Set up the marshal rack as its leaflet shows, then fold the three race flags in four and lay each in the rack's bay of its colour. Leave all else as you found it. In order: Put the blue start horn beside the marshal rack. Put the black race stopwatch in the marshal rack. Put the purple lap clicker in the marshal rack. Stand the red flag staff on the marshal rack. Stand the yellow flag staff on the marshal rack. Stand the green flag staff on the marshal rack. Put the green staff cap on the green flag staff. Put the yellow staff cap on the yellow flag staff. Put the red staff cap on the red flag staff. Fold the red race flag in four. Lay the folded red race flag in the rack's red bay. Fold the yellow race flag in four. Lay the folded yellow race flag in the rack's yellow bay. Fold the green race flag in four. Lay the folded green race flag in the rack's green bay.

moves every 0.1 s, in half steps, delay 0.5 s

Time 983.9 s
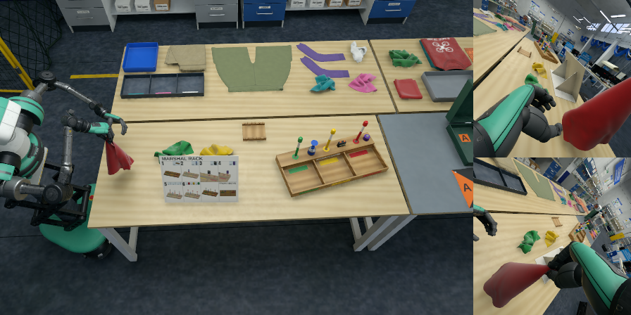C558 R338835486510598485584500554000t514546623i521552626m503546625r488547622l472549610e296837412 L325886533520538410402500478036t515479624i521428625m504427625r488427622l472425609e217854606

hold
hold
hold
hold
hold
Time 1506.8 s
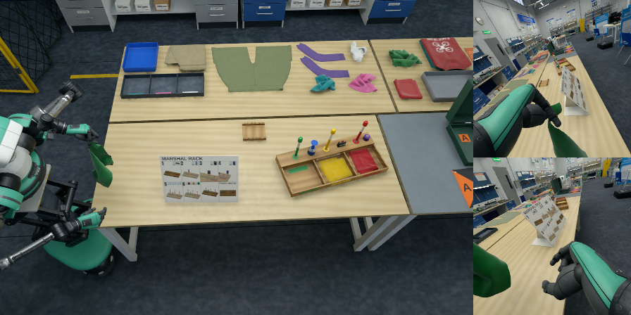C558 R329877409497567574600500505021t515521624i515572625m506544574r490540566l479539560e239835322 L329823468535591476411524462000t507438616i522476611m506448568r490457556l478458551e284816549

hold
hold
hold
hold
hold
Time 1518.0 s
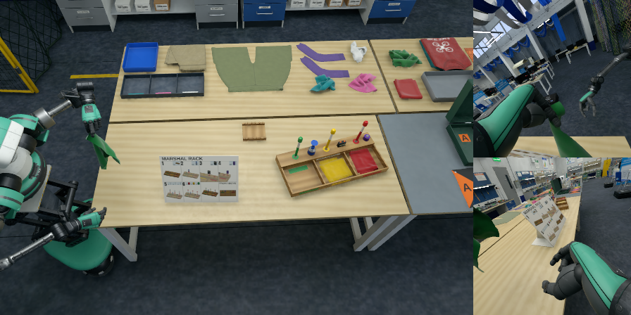C558 R329877409497567574600500505021t515521624i515572625m506544574r490540566l479539560e239836322 L333803468497588453460542581000t508437616i522476611m506448569r490457556l478458551e285831552

hold
hold
hold
hold
R507482520508494502500
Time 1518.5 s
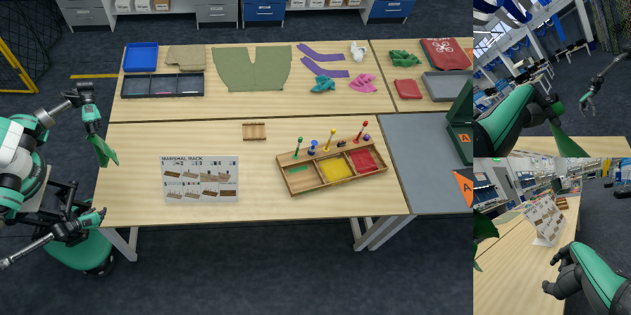C558 R329877409497567574600500505021t515521624i515572625m506544574r490540566l479539560e239836322 L333803468497588453460542581000t508437616i522476611m506448569r490457556l478458551e285831552

R514464541516490505500t501501500
R520456555520486505500t500501500
R522458555518488505500
R522460553518488505500t500504499i500496499m500500499r500500499l500500499
R520458551520486505500t500501500i500499500m500500501l499500500
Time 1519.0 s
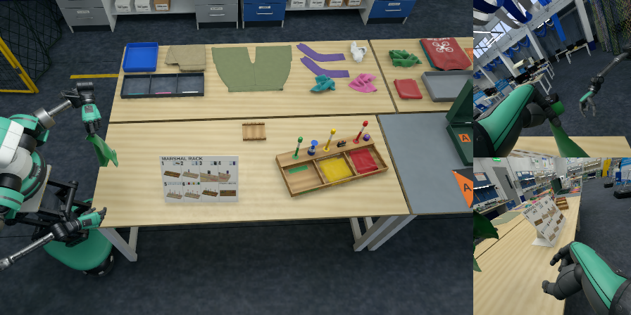C558 R329877409496567574600500505021t515521624i515572625m506544574r490540566l479539560e239836322 L333803468497588453460542582000t508437616i522476611m506448569r490457556l478458551e285831552

R520456551520486505500t500503500i500497500m500500499
R522456553520488505500t500499501i500500501m500500501l500500501e555528524
R522458553520488505500t500503500i500497500m500500499l501500500
R520460553520488503500t500501500i500499500m500500501r500500501
R518462555520488505500t500499500i499500500
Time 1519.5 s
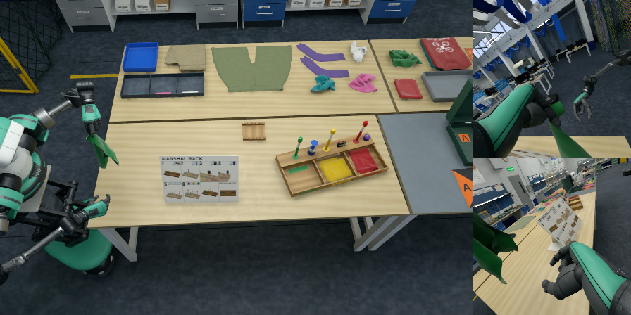C558 R334866423485554583599503516018t515524624i515570625m506544574r490540566l479539559e251845324 L333803468497588453460542582000t508437616i522476611m506448569r490457556l478458551e285831552

R520458555520488505500t500498500
R520458555520488505500i500501500
R518460555520486505500t500500501
R518460555520488505500t500501500
R516462551518488505500t500501500i500499500
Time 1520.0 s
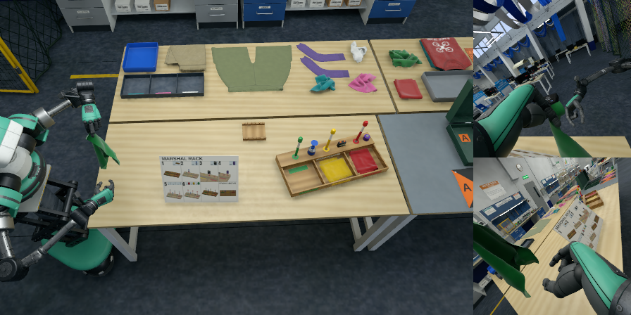C558 R339855436473538588596502529015t515526624i516569625m506543574r490540566l479539559e265853330 L333803468497588453460542581000t508437616i522476611m506448569r490457556l478458551e285831552

R509474532512494502500
R504490512506498500500
Re500496498
hold
hold
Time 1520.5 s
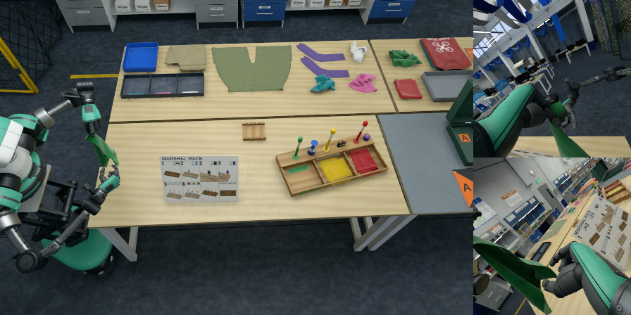C558 R344844450461521590592501540017t515524625i515570625m506543575r490540566l479539559e279860342 L333803468497588453460542582000t508437616i522476611m506448569r490457556l478458551e285831552

hold
hold
hold
hold
hold
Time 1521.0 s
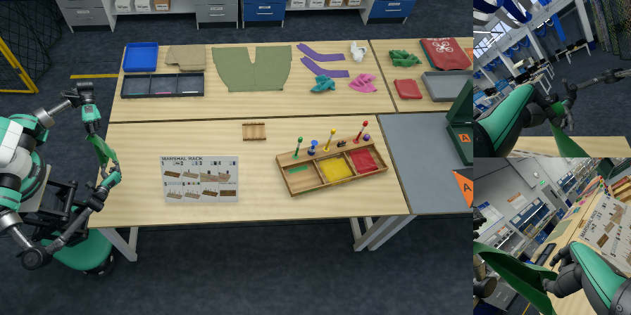C558 R344842453459517589591500542016t515525624i515569625m506543575r490540566l479539559e282861345 L333803468497588453460542582000t508437616i522476611m506448569r490457556l478458551e285831552

hold
hold
hold
hold
hold
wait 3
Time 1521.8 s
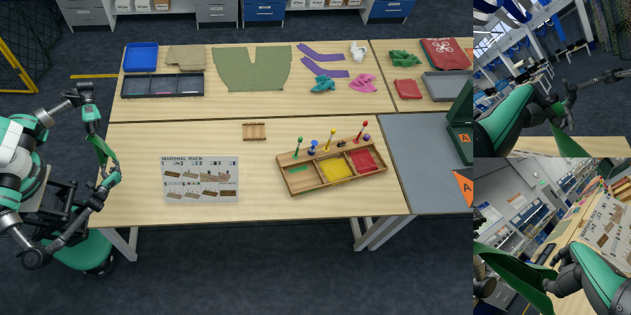C558 R344842453459517589591500542016t515525624i515569625m506543575r490540566l479539559e282861345 L333803468497588453460542581000t508437616i522476611m506448569r490457556l478458551e285831552

hold
hold
hold
hold
R492506504500510500500t500502500i500498500
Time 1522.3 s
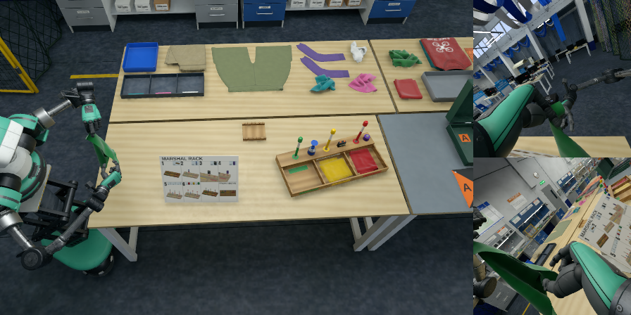C558 R344842453459517589591500542016t515525624i515569625m506543575r490540566l479539559e282861345 L333803468497588453460542582000t508437616i522476611m506448569r490457556l478458551e285831552

R484512507502520500500t500507499i500493499m500500498r500500498l500500499
R478516507504526502500t500502500i500498500m500500499r500500499l500499500
R476516507504526502500t501509498i501492498m500500498r500500499l500500499
R478514509502524500500t500500501i500499500m500500501r500500501l500500501
R482512509502522500500t500505499i500495499m500500501r500501500l500501500
R486510511502518500500t499497501i499503501r500500501l500500501
R489506518i499502501e502498502
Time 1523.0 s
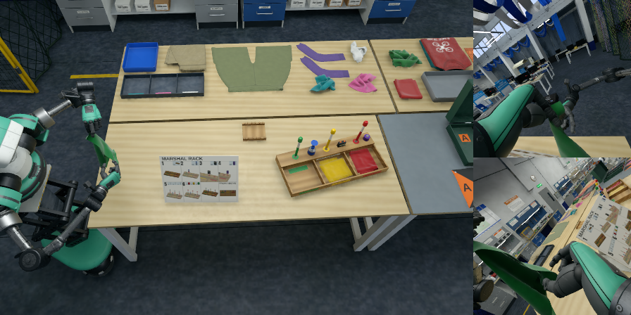C558 R343843454465517592593500536013t515527624i515567625m506543574r490540566l479539559e280860343 L333803468497588453460542581000t508437616i522476611m506448569r490457556l478458551e285831552

R495502522e512518512
R499502526
R499504526
R499500526
R499500520
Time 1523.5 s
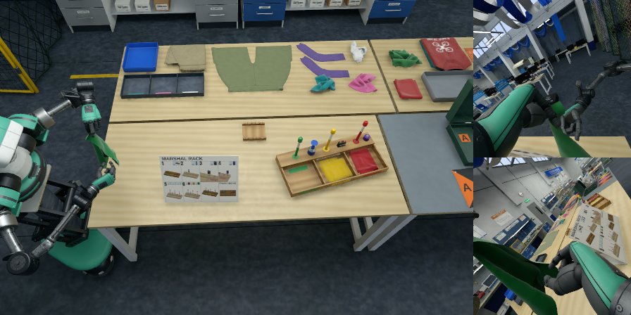C558 R339847456484515598599500516005t515532624i516562625m506543574r490541566l479539559e275852336 L333803468497588453460542581000t508437616i522476611m506448569r490457556l478458551e285831552

R500498512
hold
R500500500
hold
hold
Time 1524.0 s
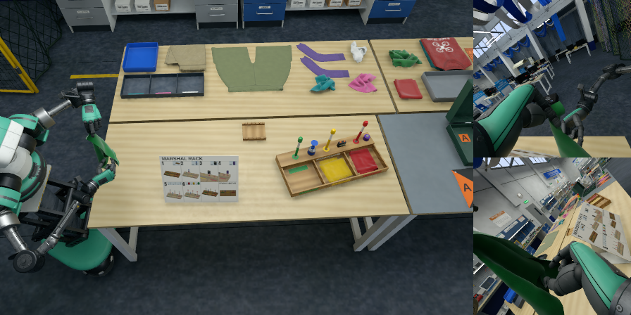C558 R338848462485514598599500515010t515529624i515565626m506543574r490540566l479539560e279856340 L333803468497588453460542582000t508437616i522476611m506448569r490457556l478458551e285831552

hold
hold
hold
hold
hold
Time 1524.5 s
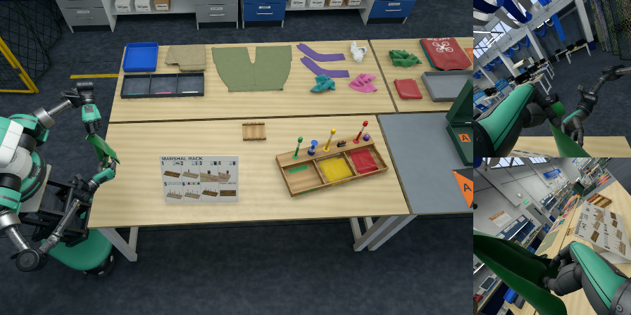C558 R338848464485514598599500515010t515529624i515565626m506543574r490540566l479539560e280857342 L333803468497588453460542582000t508437616i522476611m506448569r490457556l478458551e285831552

hold
hold
R500498506
R502498512
R503498516
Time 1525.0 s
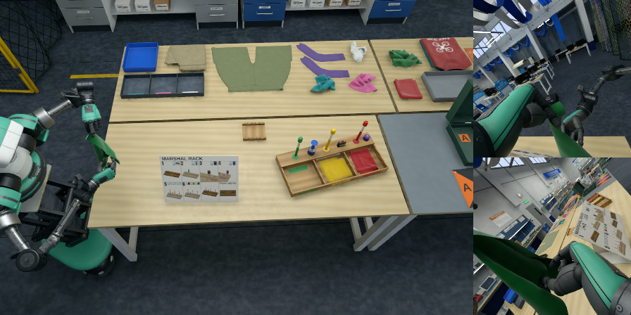C558 R338848464485514598599500515010t515529624i515565626m506543574r490540566l479539560e280857342 L333803468497588453460542581000t508437616i522476611m506448569r490457556l478458551e285831552

R505498516
R503494516
R501492514
R502490512
R502490512
hold
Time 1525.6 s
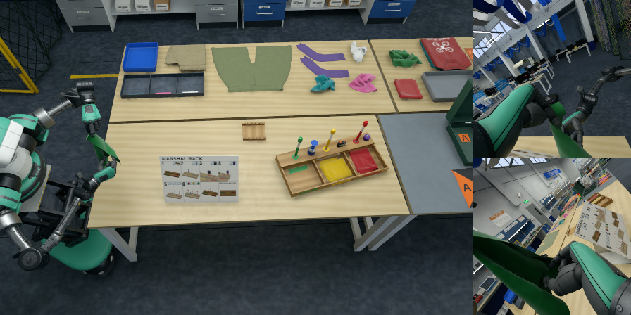C558 R339847466485514598599500515010t515529624i515565626m506543574r490540566l479539560e281858343 L333803468497588453460542582000t508437616i522476611m506448569r490457556l478458551e285831552

hold
hold
hold
hold
hold
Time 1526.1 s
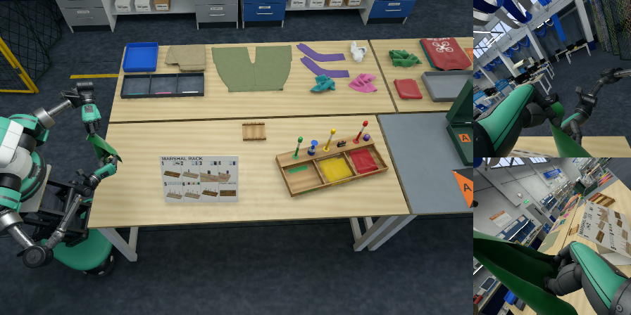C558 R340846470485514598599500515010t515529624i515565626m506543574r490540566l479539560e284860346 L333803468497588453460542582000t508437616i522476611m506448569r490457556l478458551e285831552

hold
hold
hold
hold
hold
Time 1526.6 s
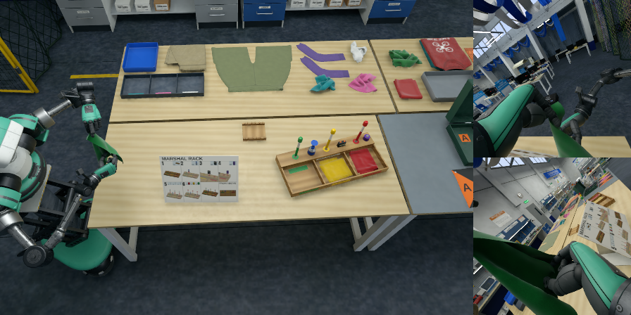C558 R340846470485514598599500515010t515529624i515565626m506543574r490540566l479539560e284860347 L333803468497588453460542582000t508437616i522476611m506448569r490457556l478458551e285831552

hold
hold
hold
hold
hold
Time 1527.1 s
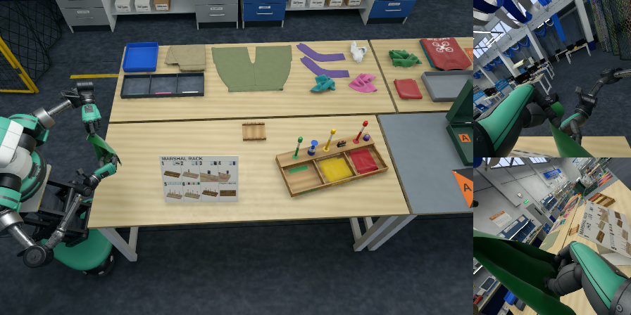C558 R340846470485514598599500515010t515529624i515565626m506543574r490540566l479539560e284860347 L333803468497588453460542581000t508437616i522476611m506448569r490457556l478458551e285831552

hold
hold
hold
hold
hold
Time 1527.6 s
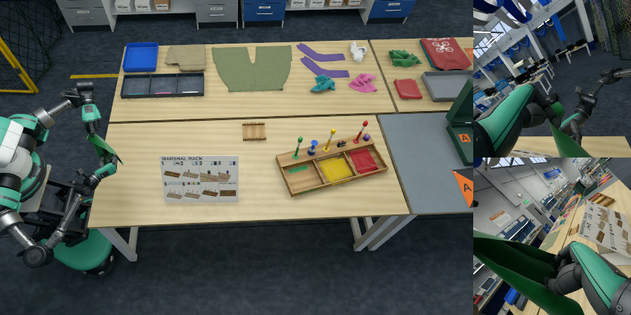C558 R340846470485514598599500515010t515529624i515565626m506543574r490540566l479539560e284860347 L333803468497588453460542581000t508437616i522476611m506448569r490457556l478458551e285831552

hold
hold
hold
hold
hold
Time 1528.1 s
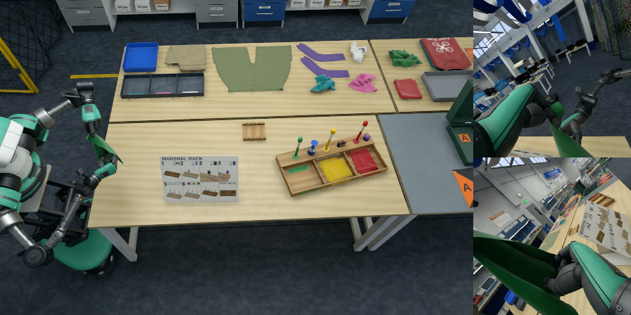C558 R340846470485514598599500515010t515529624i515565626m506543574r490540566l479539560e284860347 L333803468497588453460542581000t508437616i522476611m506448569r490457556l478458551e285831552

hold
hold
hold
hold
hold
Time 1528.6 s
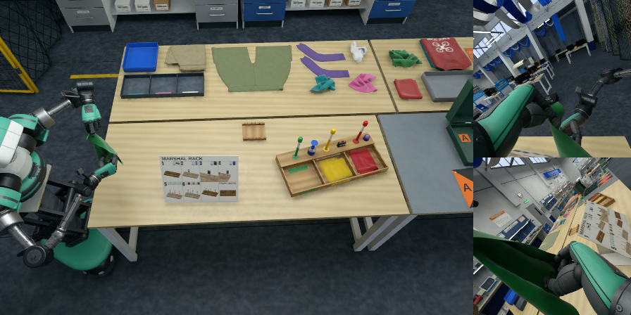C558 R340846470485514598599500515010t515529624i515565626m506543574r490540566l479539560e284860347 L333803468497588453460542581000t508437616i522476611m506448569r490457556l478458551e285831552

hold
hold
hold
hold
hold
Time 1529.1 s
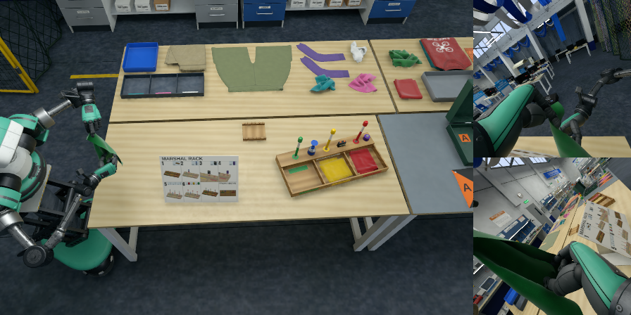C558 R340846470485514598599500515010t515529624i515565626m506543574r490540566l479539560e284860347 L333803468497588453460542581000t508437616i522476611m506448569r490457556l478458551e285831552

hold
hold
hold
Li501505497
hold
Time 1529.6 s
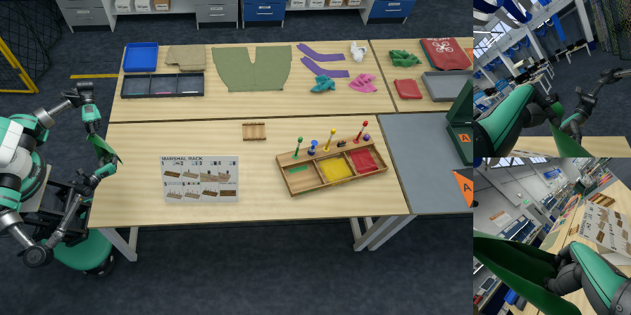C558 R340846470485514598599500515010t515529624i515565626m506543574r490540566l479539560e284860347 L333803468497588453460542581000t508437616i522476611m506448569r490457556l478458551e285831552

hold
Li502508493
hold
hold
R502498502t500504500i500496500 Li501506496
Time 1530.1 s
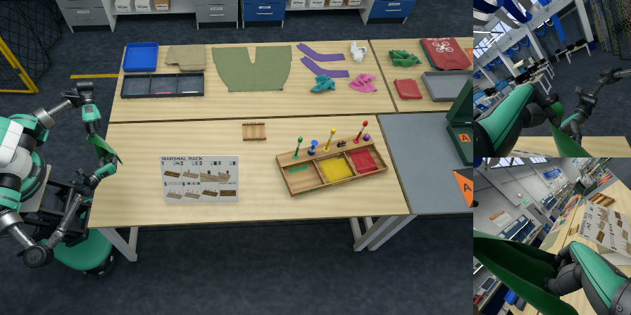C558 R340846470485514598599500515010t515529624i515565626m506543574r490540566l479539560e284860347 L333803468497588453460542581000t508437616i522475613m506448569r490457556l478458551e285831552

R506496504t501506499i501494499 Li501505496
R506496504t502517495i503483495m500500498r500500498l500500498 Li501506495
R506498502t500504500i501496500m500500501r500501500l501500500
Rt500505498i501495498m500500499r500500499l500500499
Rt501516494i502484493m500500498r500500498l500500498
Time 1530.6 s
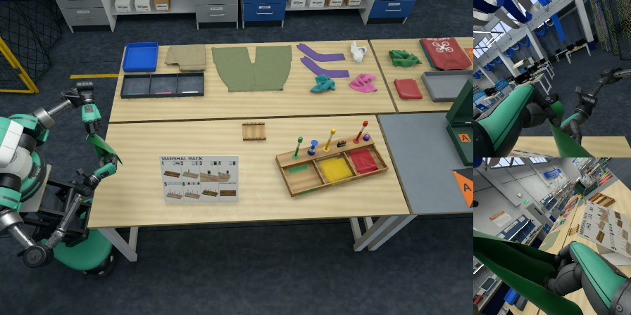C558 R340846470485514598599500515010t515529624i515565626m506543574r490540566l479539560e284860347 L333803468497588453460542582000t508437616i522476611m506448569r490457556l478458551e285831552

Rt503528486i505472485m500500497r500500497l500500497
Rt504530484i506471483m500500497r500500497
Ri506471483m500500497r500500497l501501498
Rt505531484i506472483m500500497r500500497l501501498
Rm500500497l501501498
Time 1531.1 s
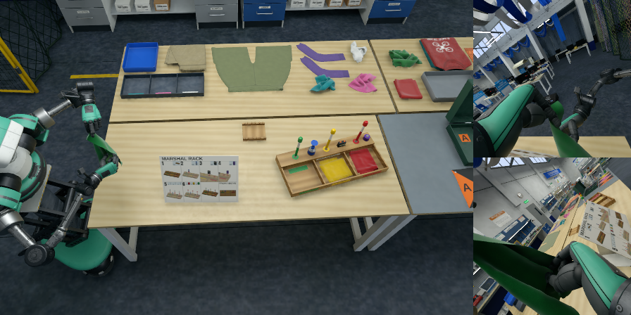C558 R341845470485514598599500515000t516539623i517554624m506543573r490540565l479539559e285860348 L333803468497588453460542582000t508437616i522476611m506448569r490457556l478458551e285831552

Ri505477486m500500497r500500497l500500498
Rt512525487i504482488m500500497l500500498 Li501505496
Ri503488492m500500497r500501497l500500498
Rt512518490i502492495m500500497l500501498
Rt511516491m500500497
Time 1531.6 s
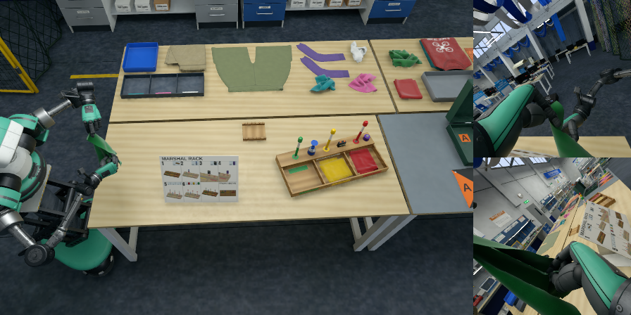C558 R341845470485514598599500515000t508545621i518545621m506543568r490540561l479540555e285860348 L333803468497588453460542582000t508437616i522476611m506448569r490457556l478458551e285831552

Rm500500497r500501499
Rt509515492m500500498l500501499
R500502494t506509496i500499499m500499500r500501501l500500501
R503504486t504497503i498511506m500498504r500499502l501498502
R501506482t506477508i495529510m500498508r499500505l500499505
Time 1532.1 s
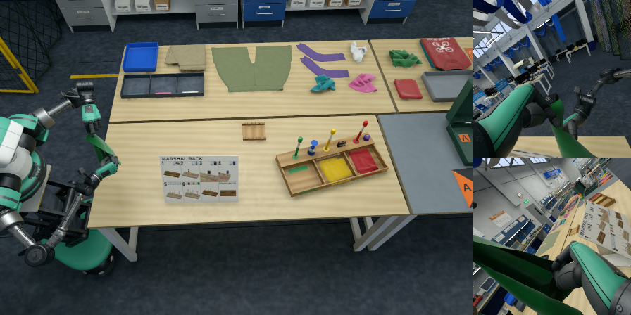C558 R341845470485514598599500515000t508555616i521532614m506545566r490541557l479541552e285859348 L333803468497588453460542581000t508437616i522476611m506448569r490457556l478458551e285831552

R495506484t506477509i495528511m500499505r500499505l500498507
R489506486t508472507i495533508m500500504
R489504484t512470507i495534508m500499503r500500502
R492502488i497520502m500499503r500500502
Rt501499500i499500500
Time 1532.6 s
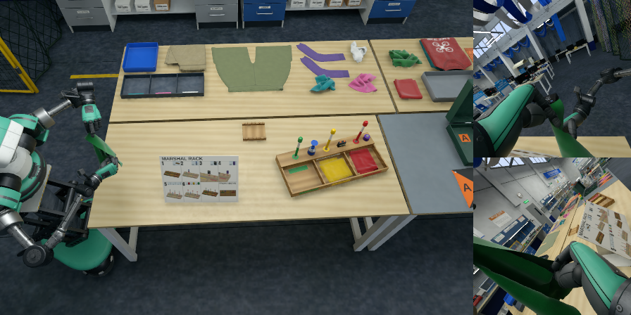C558 R341846469485515598599500515000t508555617i520534616m506545566r490541558l479540553e284859347 L333803468497588453460542581000t508437616i522476611m506448569r490457556l478458551e285831552

Rt498506499i501492499r500500502
Rt497507499i501491499r500500502
hold
Rr500499501
Rt500501500i500499500
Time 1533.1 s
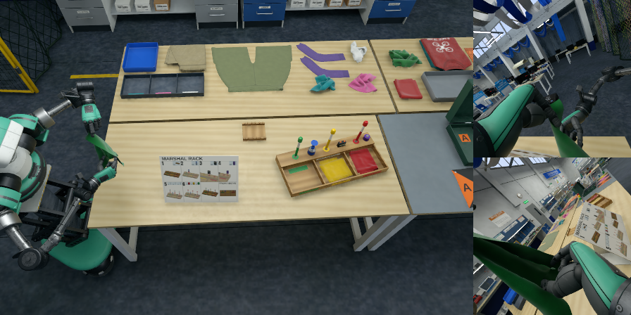C558 R339847465485515598599500515022t518521625i514574626m506543574r490541564l478539559e281858343 L333803468497588453460542581000t508437616i522476611m506448569r490457556l478458551e285831552

hold
hold
hold
hold
hold
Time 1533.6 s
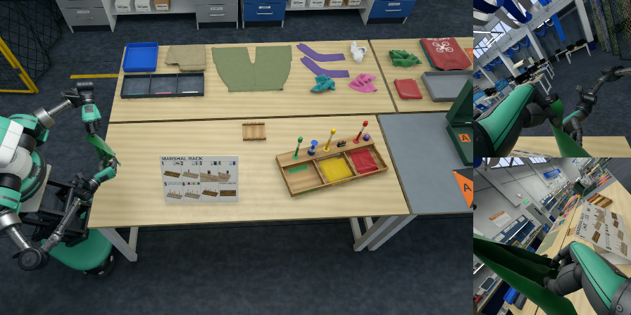C558 R339847465485514598599500515010t515529624i515565625m506543574r490540566l478539559e281858343 L333803468497588453460542582000t508437616i522476611m506448569r490457556l478458551e285831552

hold
hold
hold
hold
hold
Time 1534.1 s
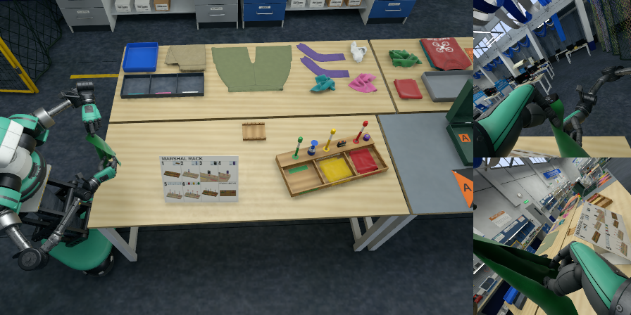C558 R339847465485514598599500515010t515529624i515565625m506543574r490540566l478539559e281858343 L333803468497588453460542582000t508437616i522476611m506448569r490457556l478458551e285831552

hold
hold
hold
hold
hold
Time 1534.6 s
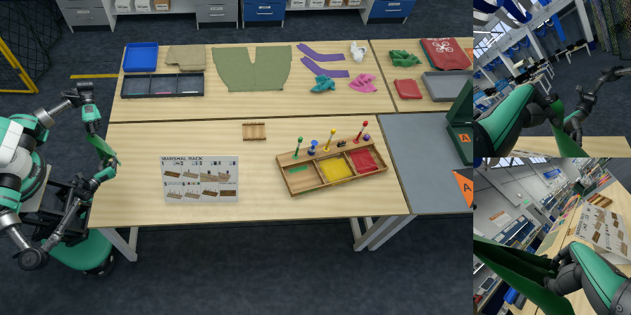C558 R339847465485514598599500515010t515529624i515565625m506543574r490540566l478539559e281858343 L333803468497588453460542582000t508437616i522476611m506448569r490457556l478458551e285831552

hold
hold
hold
hold
hold
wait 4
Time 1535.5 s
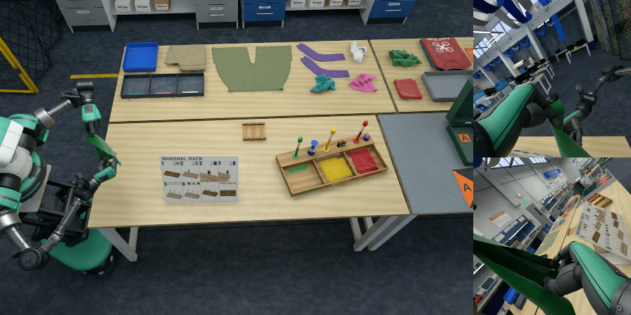C558 R339847465485514598599500515010t515529624i515565625m506543574r490540566l478539559e281858343 L333803468497588453460542582000t508437616i522476611m506448569r490457556l478458551e285831552

hold
R498494502
R498488504
R498484506
R500484504
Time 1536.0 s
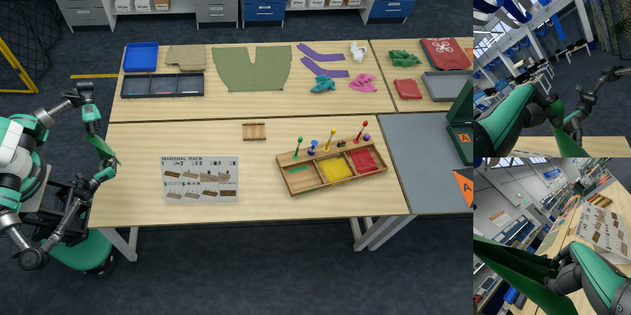C558 R339847465485514598599500515010t515529624i515565625m506543574r490540566l478539559e281858343 L333803468497588453460542582000t508437616i522476611m506448569r490457556l478458551e285831552

R500490502
hold
hold
Rt500505500i500496500
hold
Rt500501500i500499500
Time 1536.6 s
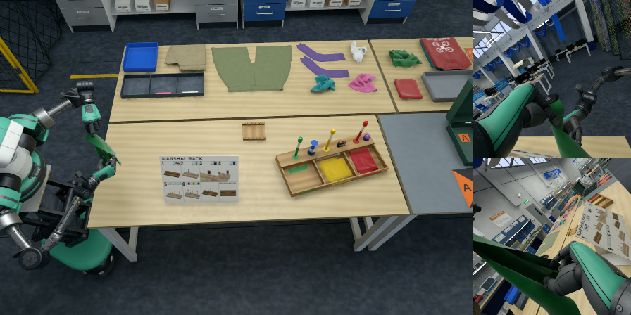C558 R339844466485514598599500515010t515529624i515565625m506543574r490540566l478539559e282858344 L333803468497588453460542582000t508437616i522476611m506448569r490457556l478458551e285831552

Rt501505499i501495499m500500499r500500499
R500498500t500502500i500498500m500500501r500501500
Rt500504500i500496500
Rt499503501i500497501m500500501r500500501
Rt500504500i501496500
Rt500505500i501495500
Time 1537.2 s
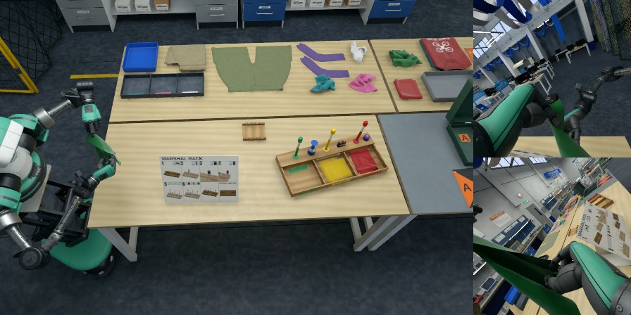C558 R339844466485514598599500515004t515533624i515561625m506543574r490540566l478539559e282858344 L333803468497588453460542582000t508437616i522476611m506448569r490457556l478458551e285831552

Rt500506500i501494500
hold
Rt500507500i501494499
Ri501493498
Rt500507497m500500499r500500499
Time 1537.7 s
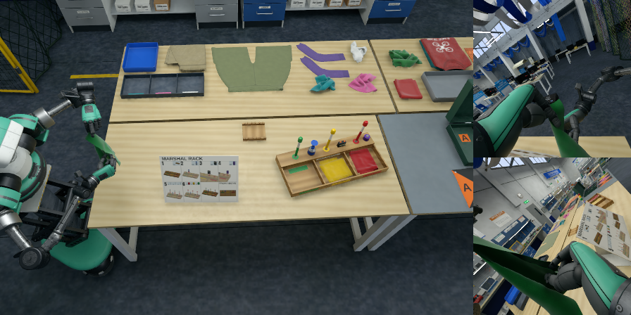C558 R339844466485514598599500515000t515538625i516557626m506543575r490540566l478539559e282858344 L333803468497588453460542582000t508437616i522476611m506448569r490457556l478458551e285831552

Rt501514495i502486495m500500497r500500497l501501498
Rt501517494i502485494
Rt501517495m500500497r500500497l501501497
Rm500500497r500500497
Rm500500497r500500497l500500498
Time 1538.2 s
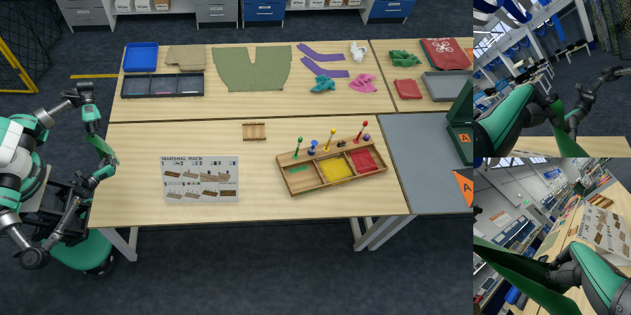C558 R339844466485514598599500515000t515540626i517554626m506543575r490540566l478539559e282858344 L333803468497588453460542582000t508437616i522476611m506448569r490457556l478458551e285831552

Rm500500497r500500497l500500498
Rm500500497r500500497l500500498
Rm500500497l500501498
Rm500500497r500501497l500501498
Rm500500497l500501498
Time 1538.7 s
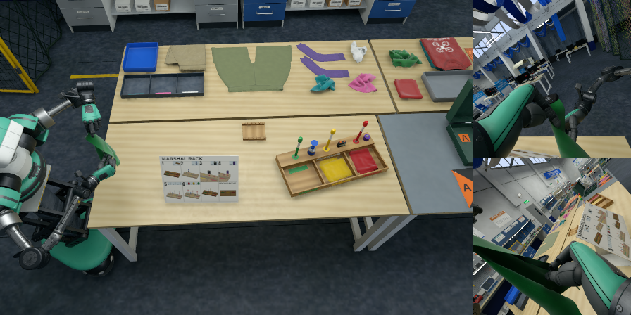C558 R339844466485514598599500515000t514540626i516553626m506543571r490540563l479540556e282858344 L333803468497588453460542582000t508437616i522476611m506448569r490457556l478458551e285831552

R498496494496500500500e498484494 L500502502
R497488482486502497500m500501498r499501499l500501499e495468486 L498506504
R495478472476504495500l500501499e493458480 L498508508
R493476470472506495500m500501499r499501499e493458482 L498510508
R495476470472504495500r500501499 L500508508
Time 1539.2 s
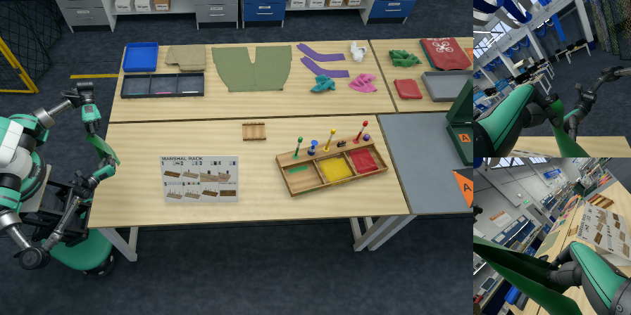C558 R339844466485514598599500515000t514541626i516554626m506544566r490540559l479541553e282858344 L333803468497588453460542582000t508437616i522476611m506448569r490457556l478458551e285831552

R495476470474504495500r500502499 L500506508
R495478472474504495500 L500508508
R495478472474504495500 L498510508
R495478472472504495500 L498510508
R495478472472504495500 L500510508
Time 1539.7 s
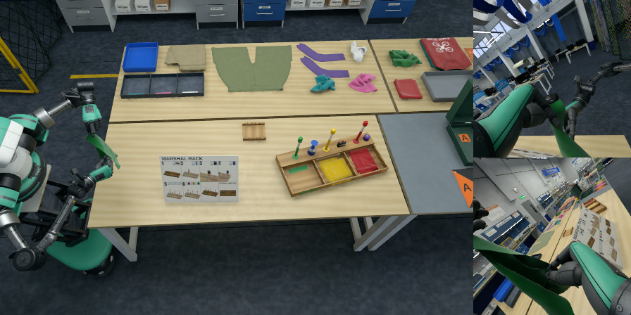C558 R339841461488528595599499513000t514541626i516554626m506545563r490542557l478542551e281851340 L332805469497588453460542581000t508437616i522476611m506448569r490457556l478458551e284832553

R493476476474506495500 L500512508502498500500
R491472480474506495500 L500516506502494502500
R489470486472506493500 L500520506504492504500
R488468488472506493500 L500522508504490504500
R488468488472506493500 L500522508502490504500
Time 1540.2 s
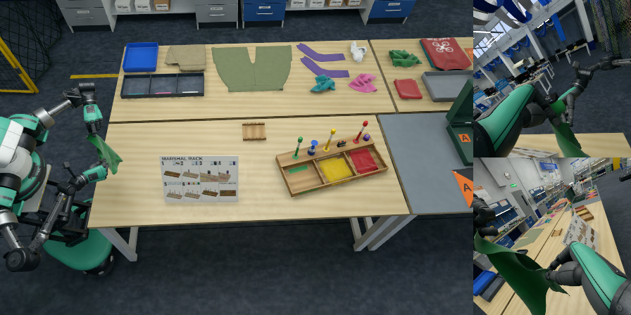C558 R338836454493549587600498509000t514541626i516554626m506545563r490543556l478542551e279842338 L332807471497588453460542581000t508437616i522476611m506448569r490457556l478458551e283834555

R489466486472508493500 L500522508502492504500
R489466486472508493500 L500522508502492504500
R491466486474506493500 L498524508504492504500
R490468488474506493500 L498524508504490504500
R488468490472506493500e509456520 L498524508502490504500
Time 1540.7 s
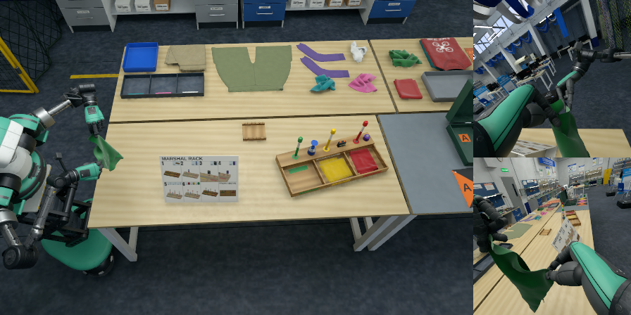C558 R336830448501568573600494505000t514541626i516554626m506545563r490543556l478542551e281835339 L332812473497589455455539580000t508437616i522476611m506448569r490457556l478458551e281836557

R488468490472506493500 L498524508502492504500
R486466489472506493500 L498524508502492504500
R488476492478506495500 L500520506502492502500
R494486496 L500510504502496502500
hold
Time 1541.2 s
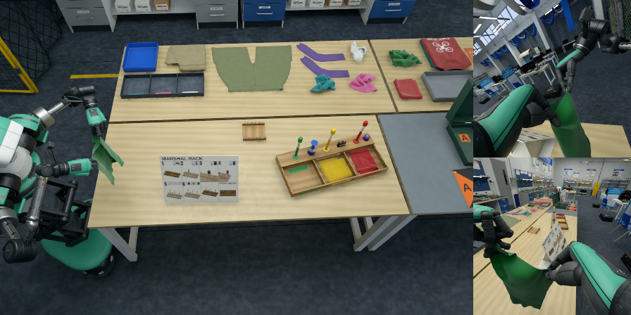C558 R334823444509583555599489501000t514541626i516554626m506545563r490543556l478542551e284826344 L332818475498590457447536577000t508437616i522476611m506448569r490457556l478458551e277838561

hold
hold
L500498500
L500498500500496500500
L500500502500484502500
